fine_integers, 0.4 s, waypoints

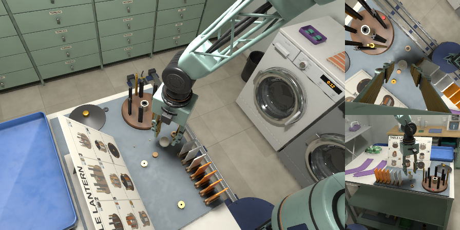R 429 -557 932, 0 0 -100, -59 81 0, 62. Camera 712 -229 1686, -38 -43 -82, -87 48 15
42909,-55749,93167,9704,-29873,-16,6214

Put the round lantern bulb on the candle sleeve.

43084,-55620,89128,9704,-29876,-4,6136
